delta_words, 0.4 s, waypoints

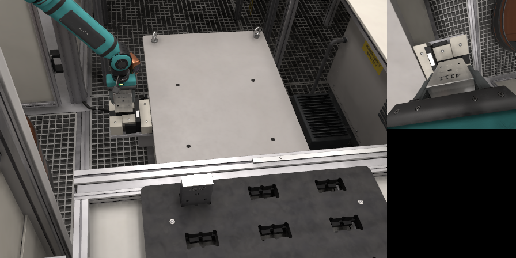R -211 1260 1205, 0 100 0, -99 0 -15, 72. Camera 1795, 5 76 64, 100 -6 0

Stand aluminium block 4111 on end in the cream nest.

R right 2 down 8 away 1 close 10
